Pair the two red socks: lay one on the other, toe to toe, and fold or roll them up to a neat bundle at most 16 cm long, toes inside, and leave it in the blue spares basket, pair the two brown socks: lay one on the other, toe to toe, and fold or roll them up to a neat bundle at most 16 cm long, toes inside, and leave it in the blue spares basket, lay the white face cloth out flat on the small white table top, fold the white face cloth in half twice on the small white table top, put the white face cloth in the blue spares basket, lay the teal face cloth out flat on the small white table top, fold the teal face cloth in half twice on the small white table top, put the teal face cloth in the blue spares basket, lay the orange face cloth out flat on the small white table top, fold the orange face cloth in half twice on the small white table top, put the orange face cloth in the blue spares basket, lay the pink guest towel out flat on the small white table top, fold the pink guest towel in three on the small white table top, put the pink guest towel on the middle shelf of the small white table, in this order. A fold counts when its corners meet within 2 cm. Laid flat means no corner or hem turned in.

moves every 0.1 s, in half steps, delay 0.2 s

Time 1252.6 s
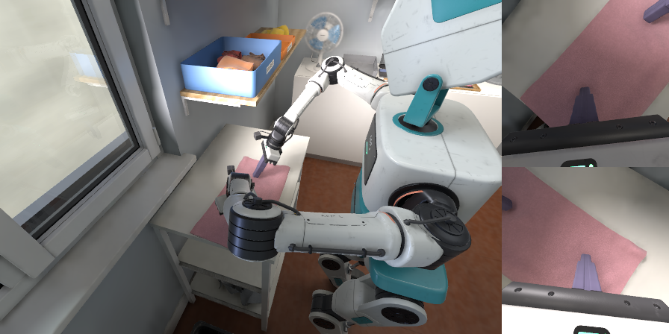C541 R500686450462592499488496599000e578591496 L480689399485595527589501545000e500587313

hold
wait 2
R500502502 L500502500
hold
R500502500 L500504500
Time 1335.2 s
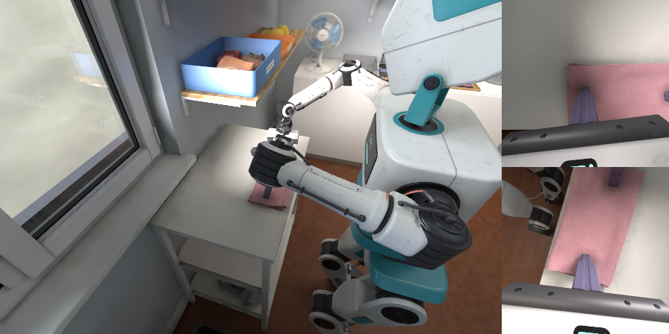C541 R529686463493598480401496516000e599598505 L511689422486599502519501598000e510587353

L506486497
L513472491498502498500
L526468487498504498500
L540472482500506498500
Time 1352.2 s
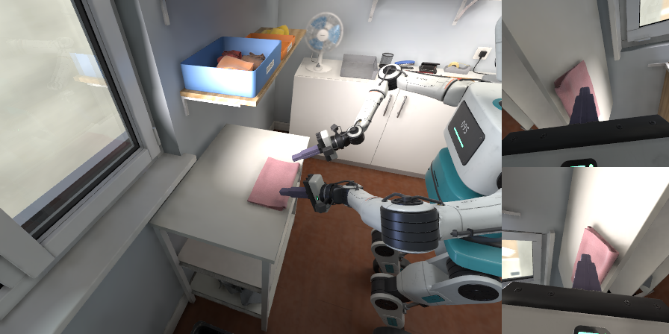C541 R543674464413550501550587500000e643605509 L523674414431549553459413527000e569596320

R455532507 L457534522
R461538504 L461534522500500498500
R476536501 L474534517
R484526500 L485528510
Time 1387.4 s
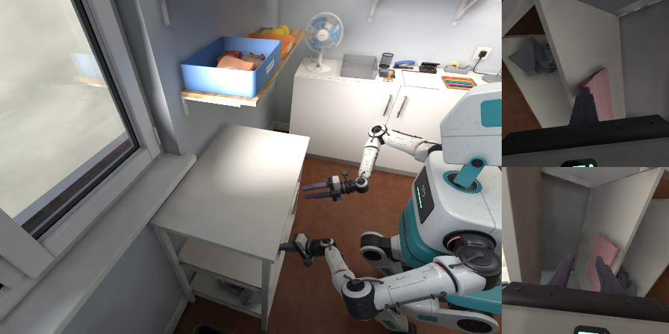C541 R563732466408537511537593497050e658681515 L523766410429558540447419525000e573687322

L498502500
L496504498
L496504496
L497502494
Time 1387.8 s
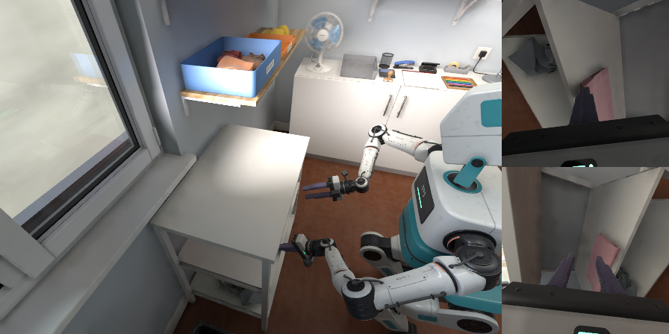C541 R563732466408537511537593497050e658681515 L523766410429558540447419525000e573687322

L497502494
L496502496
L496502496
L496502496
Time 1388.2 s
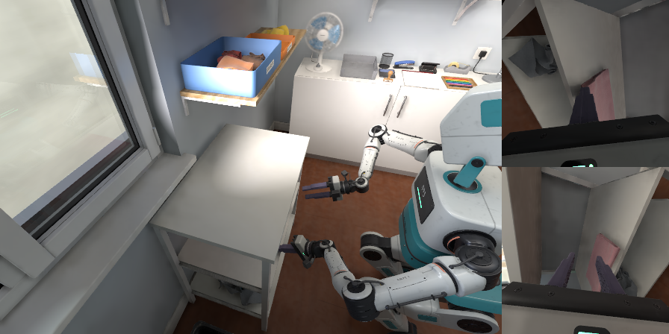C541 R563732466408537511537593497050e658681515 L522767409429558540447419525000e573687322

L496504496
hold
L500502500
hold
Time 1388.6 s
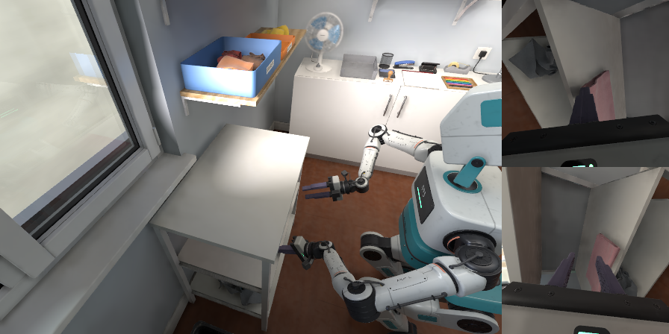C541 R563732466408537511537593497050e658681515 L521767408429558540447419525000e573687321

hold
L502492500
L502482500500502500500
L504474502
L508470501
L514470498
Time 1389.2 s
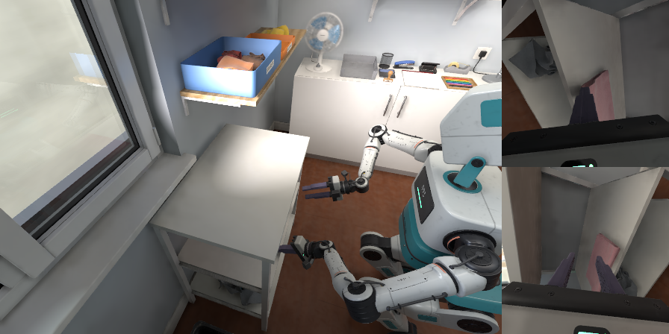C541 R563732466408537511537593497050e658681515 L522765408429558540447419525000e573686320

L521474494
L525476493
L525480493
L523488494e499490494
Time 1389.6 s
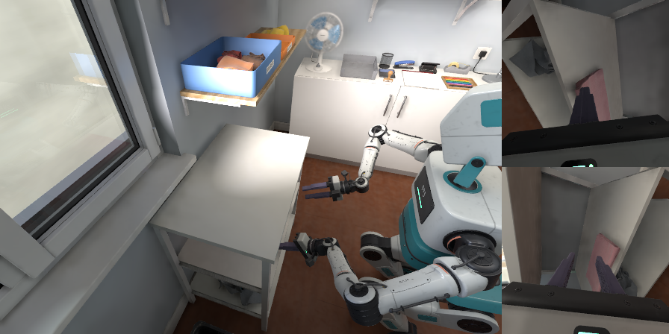C541 R563732466408537511537593497050e658681515 L525759407429558540447419525000e572683318

L519494494
hold
L502498498
hold
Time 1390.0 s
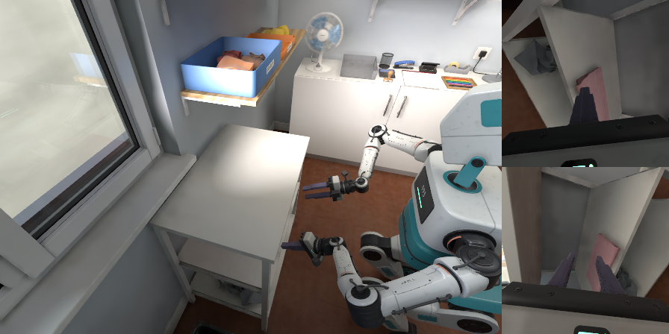C541 R563732466408537511537593497050e658681515 L530756406429558540448419525000e572682316

hold
R498518500500500502504 L504506498502502504514
R498538500500498504510e495518491 L511514495505502509524
R500554500502498504500e493524489 L517520490507504513500
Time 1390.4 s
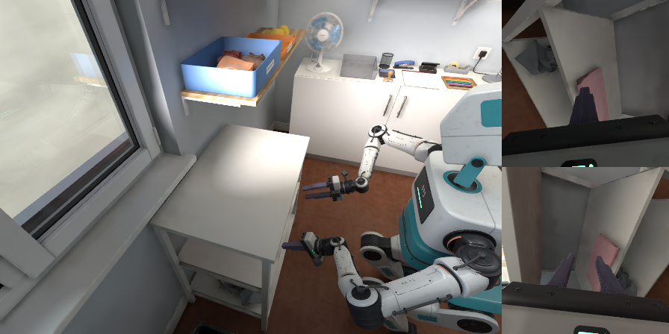C541 R563732466408537511537593497050e658681515 L530756406429558540447419525000e572681315

R502564500502496504516 L517520490508504517540
R504570500502496504500 L515524494510506517500
R504572502500496504507 L511526495510506517534
R502572502500496504500e498538482 L509528495508506517500
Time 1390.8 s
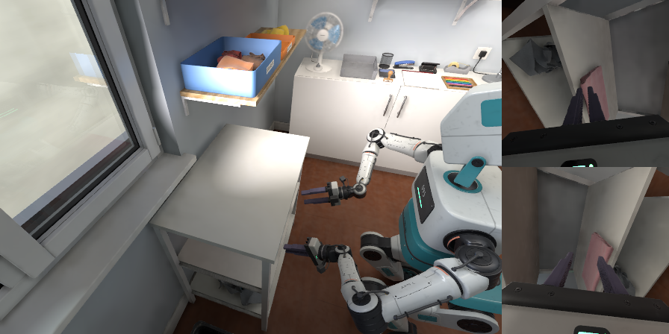C541 R563745467406534510534594499066e658689512 L534760404425548546457412522034e576690313

R498572504501496506507e492536479 L507530495508506515518
R496572504501496506500e491538475 L505532494510506515500
R496570504500496504504 L505532494508504515509
R496556504500498502500 L502526496507504513500
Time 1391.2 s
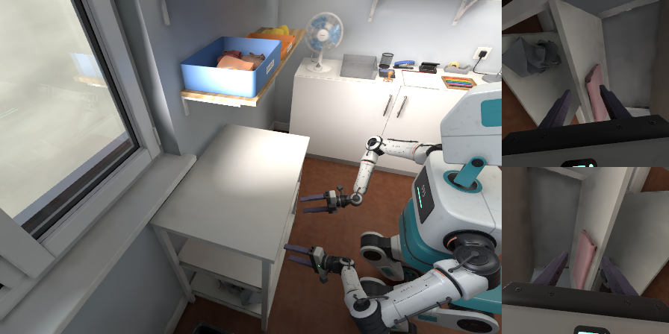C541 R563761467405529507529596500080e657698507 L535766402422535552469406517075e580698313

R498540502500498502500 L500518498505504509500
R500520500 L500510500
R500506500
hold
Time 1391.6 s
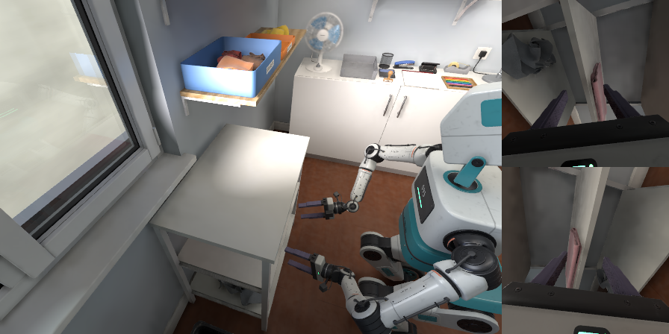C541 R562772468404527505527596501084e656703504 L536771402421526556477403513085e582703314

L500500498
hold
hold
R490500501 L487500507
R478500500 L474500515
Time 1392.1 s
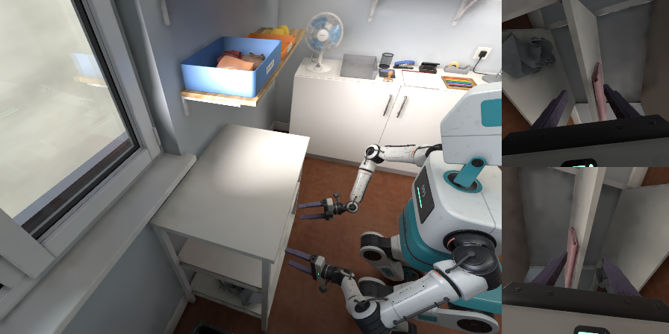C541 R562773468404527505527596501084e656703504 L536772402421526556478403513085e582703314

R468500501 L465500522
R464500502 L461502526e491498529
R459500504 L457502526e491496531
R457500507 L457504524500500500500e493498529
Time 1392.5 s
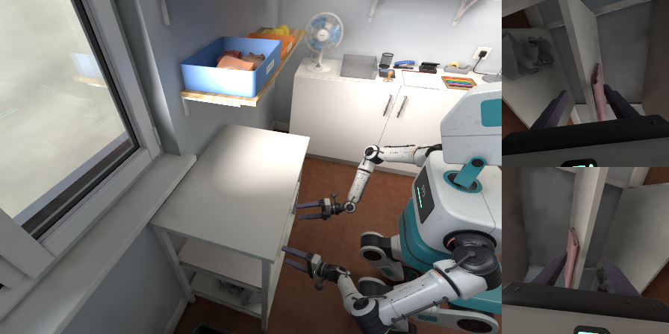C541 R558773468404527505527596501084e654704502 L531772405421526556478403513085e581703316

R457506507 L459506524
R461514506 L463510522
R472516503e478508478 L474516515
R484518502 L485518508
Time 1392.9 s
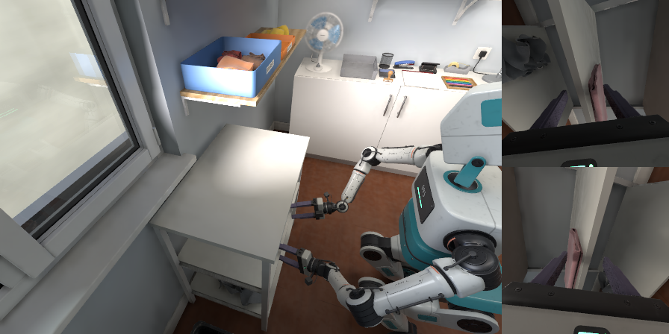C541 R549773469404527505527596501084e650704499 L522773410421525556478403513085e580703323

R494512501 L496512504
hold
hold
L500500500
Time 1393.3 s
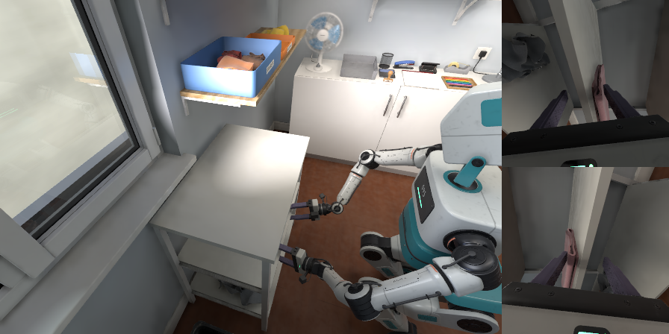C541 R544777470404527505527596501084e647706496 L518776413421526556478403513085e581705327

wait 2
R500502500 L500502500
L500504500
R500504498
L500502500
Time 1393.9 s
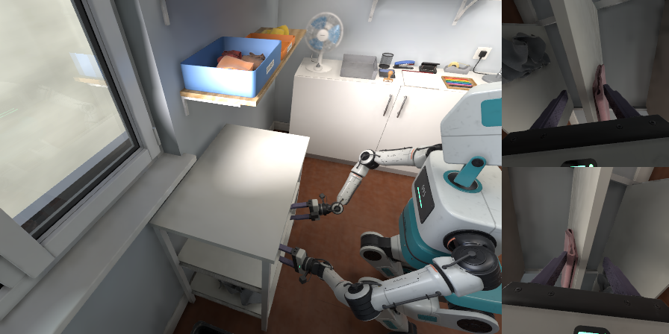C541 R544777470404527505527596501084e647706496 L518776413421526556478403513085e581705327

R500502500 L502502500
R506502499 L508502499
R513502495 L517502496
R515502496 L519502492
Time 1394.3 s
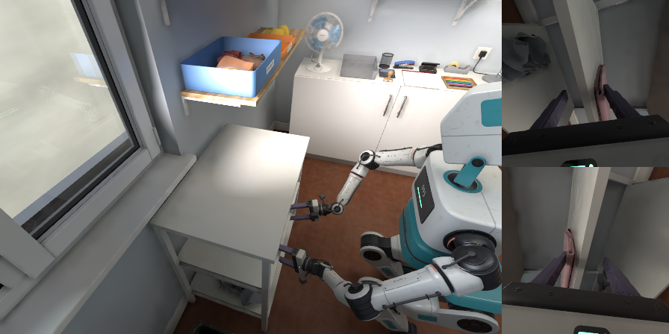C541 R545777470404527505527596501084e647706495 L519777413421526556478403513085e581705327

R513502495 L519502492
R515504496 L521504494
R515504496 L521504494
R515502496 L521502494
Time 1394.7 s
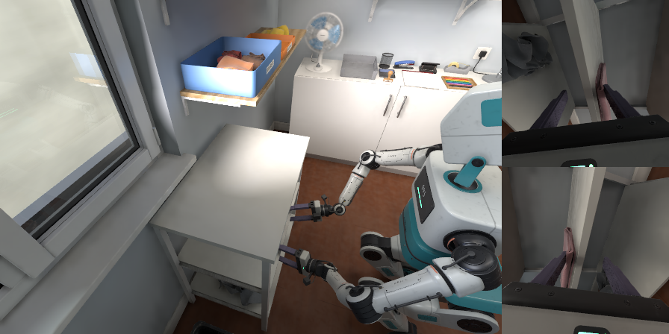C541 R548778469404527505527596501084e648707496 L523777411421526556478403513085e582706325

R515502496 L519502492
R515502496 L519502492
R515502496 L521502494
R515502496 L521502494
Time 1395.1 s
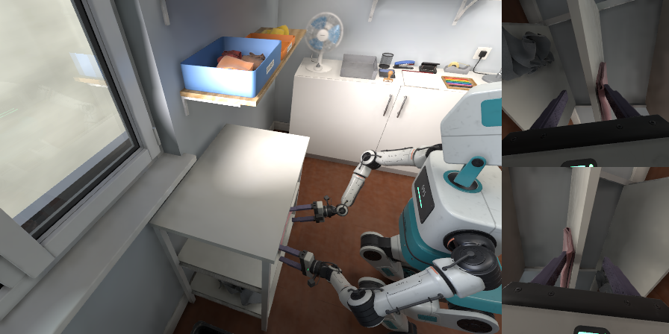C541 R551778468404527505527596501084e649707497 L527778410421526556478403513085e583707324

R513504495 L519504494
R508502497 L511504495
R504502498
hold
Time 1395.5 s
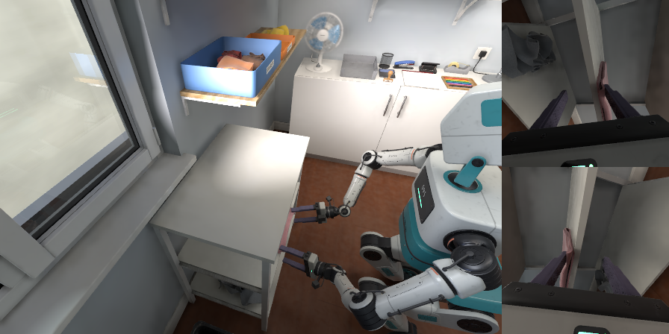C541 R554779467404527505527596501084e651708497 L531778408421526556478403513085e583707322

L500502500
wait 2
R498496500 L498494502
R496490500 L496488504
R494488501 L487486505
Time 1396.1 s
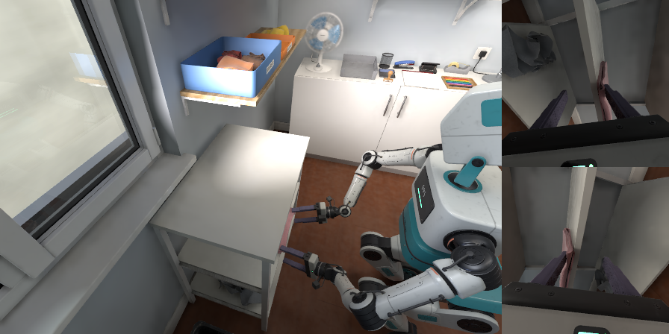C541 R554779467404527505527596501084e651708497 L531778408421526556478403513085e584708322

R490492503 L479490506
R488500503 L479498506
R490506503 L485506504
R496510502 L494510503
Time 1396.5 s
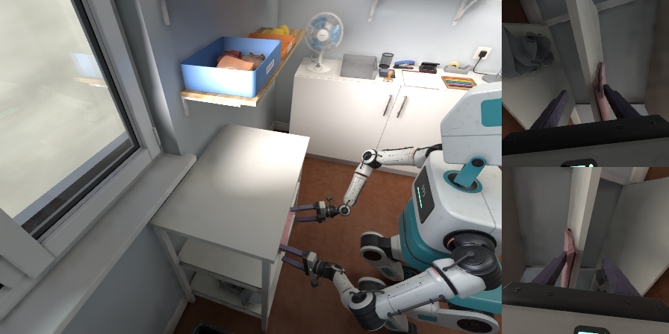C541 R553777467404527505527596501084e651707498 L528776409421526556478403513085e583706322

R500510500 L498512502
L500508500
hold
R500502500
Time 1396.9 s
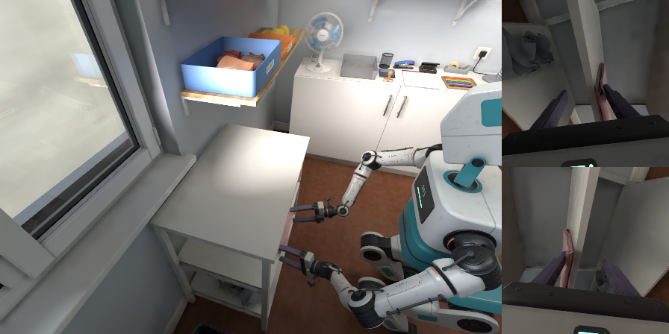C541 R551779467404527505527596501084e650708497 L526778410421525556478403513085e583707323

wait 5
R500502500 L500502500
hold
hold
R500502500 L500502500
R502502500 L504502498
R504502498 L510502497
R506502499 L515502496
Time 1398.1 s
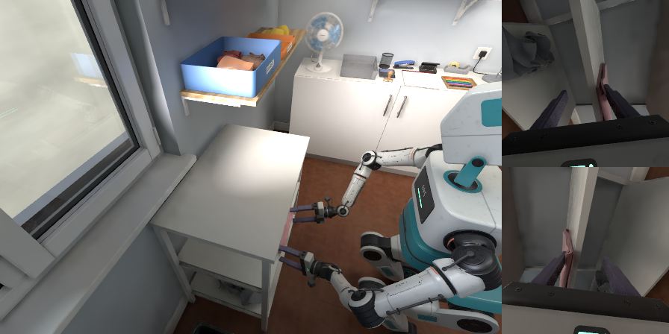C541 R551779467404527505527596501084e650708496 L526778410421525556478403513085e583708323

R508502497 L515502494
R508502497 L515502494
R506502497 L517502496
R504502498 L512502497
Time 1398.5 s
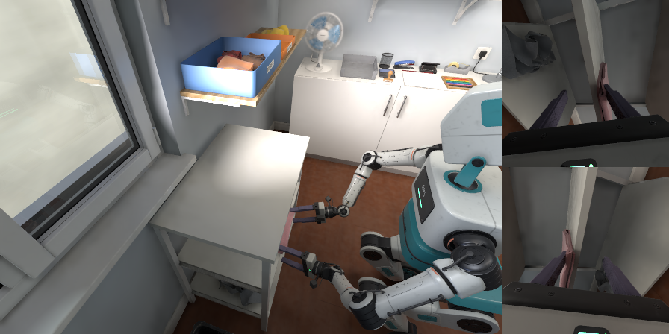C541 R553779467404527505527596501084e651708497 L529778409421526556478403513085e584708322

hold
hold
R500500500
hold
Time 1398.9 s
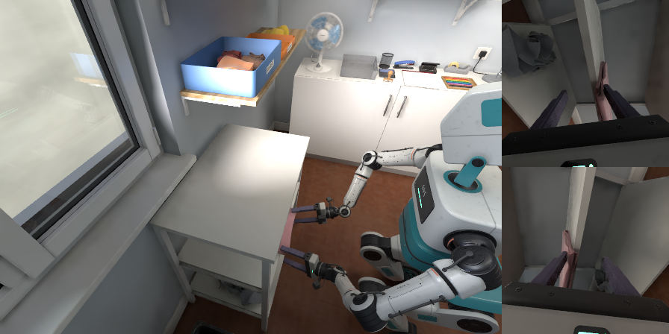C541 R554779466404527505527596501084e651708497 L531778408421525556478403513085e584708321

hold
R502494500500502502503 L500494500500500500503
R502486500500502502490 L500488500502498500490
R500480500502500502500 L500480500502498502500
R498474502502500504473 L498474500504500504473
R498474502499500506500 L498472500503500506500
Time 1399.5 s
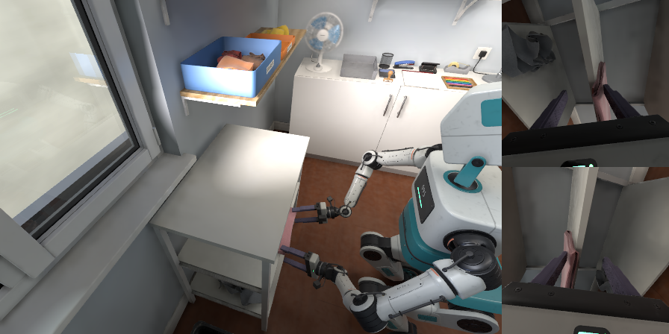C541 R554777466404526506526597501085e652708497 L532777408421525556478403512085e584708321

R498476502499500508460 L498472500503500506476
R498480500501500506500 L498476500504500504500
R498488500502500504500 L498484500
R498494502 L500494502502500502500
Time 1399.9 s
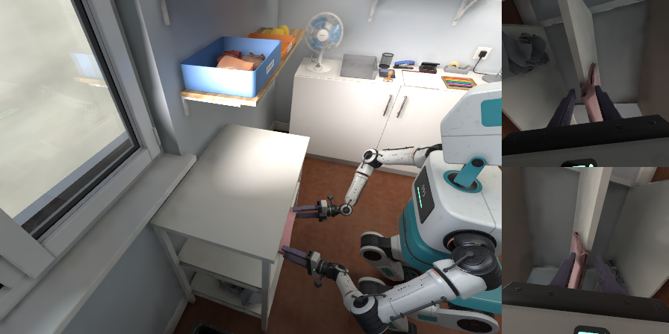C541 R554772467403522506522598501046e653707499 L531771408420520556482402510046e584707319

R500498500
L502500500
hold
hold
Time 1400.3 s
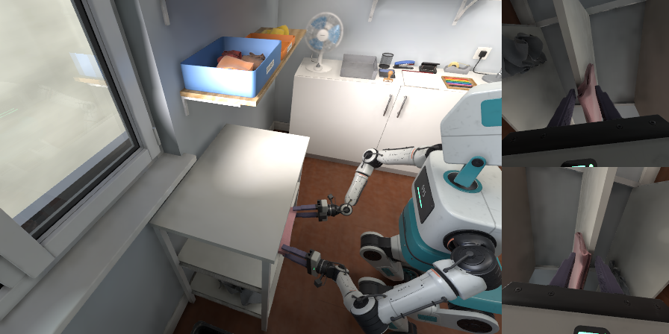C541 R553771466402520506521598502046e653707499 L531770408420519556483402509046e584707318

R500500500500500500490 L500500500500500500490
R500498500500500500480 L500500500500500500480
hold
R502496500500500500485 L502500500500500500471
R504496498
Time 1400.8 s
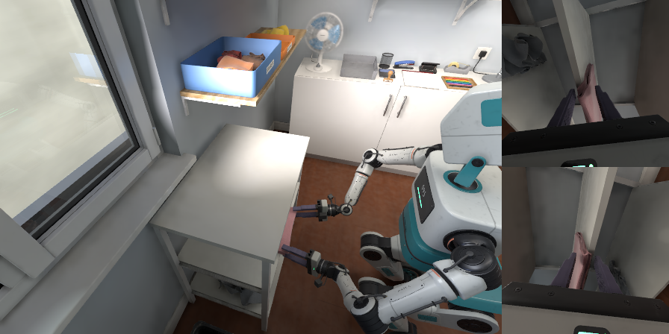C541 R553770466402520506521598502032e653707499 L531769408420519556483402509046e584707318

R504496498500500500491 L502498498500500500492
R502498498
R502498498 L498500500
hold
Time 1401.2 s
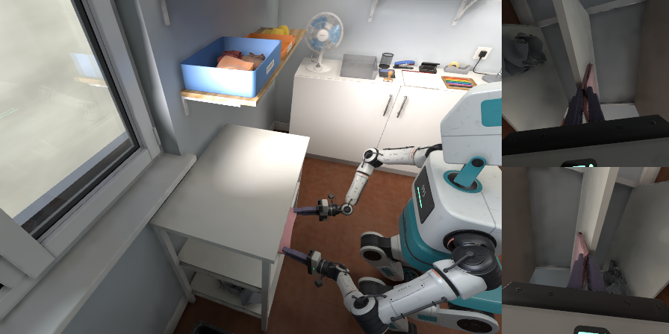C541 R554770466402520506521598502009e653706500 L532769408420519556483402509011e584707318

L500500502500500500494
R500500500 L502500500500500500494
hold
hold
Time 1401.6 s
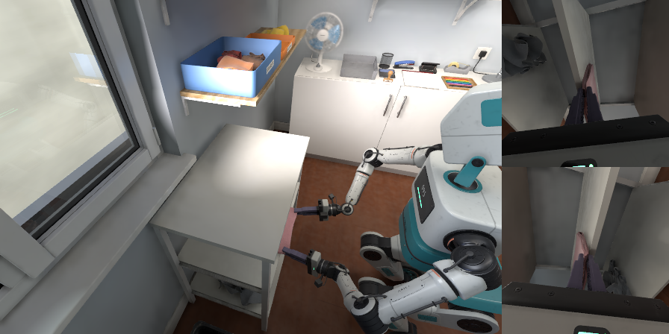C541 R554769466402520506521598502009e653706500 L531769408419519556483402509008e584707318

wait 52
R500500500500500500503
hold
R500500500500500500495
R500500500500500500494
R500500500500500500494
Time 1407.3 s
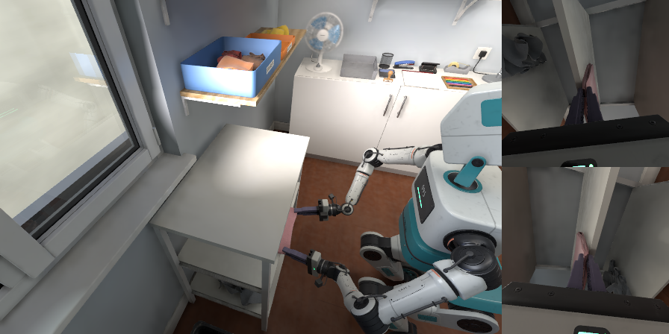C541 R554769466402520506521598502012e653706500 L532769408419519556483402509008e584707318

R500500500500500500494
hold
hold
hold
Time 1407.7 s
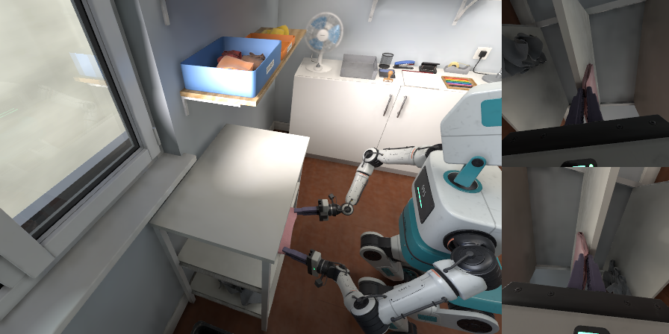C541 R554769466402521506521598502008e653706500 L532769408419519556483402509008e584707318

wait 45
R500500500500500500505
hold
hold
hold
hold
hold
R500500500500500500493
R500500500500500500493
R500500500500500500493
hold
hold
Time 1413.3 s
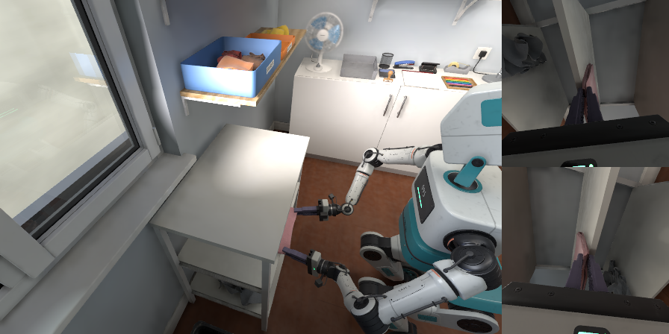C541 R554769466402521506521598502013e653706500 L532769408419519556483402509008e584707318

hold
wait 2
R502488500 L502488500
R504474500 L504476498e491484491
R506462499e502478518 L506464497e487478487
